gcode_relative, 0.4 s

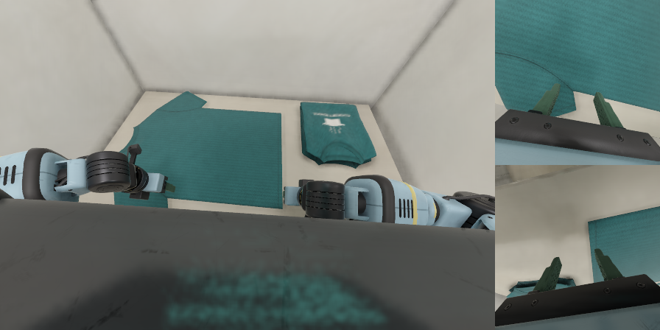R 352 -140 871, 42 0 -91, 0 100 0, 63. L 346 304 872, 26 0 -97, 0 -100 0, 64. Base. Camera 141 5 1373, 53 4 -85, 7 -100 0

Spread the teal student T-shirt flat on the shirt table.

T1 G91 G1 X-4.9 Y33.8 Z-10.0 A0.1 B-1.7 C0.0 S60.5
T2 G91 G1 X-22.8 Y36.0 Z-12.2 A0.0 B-5.6 C0.0 S61.1
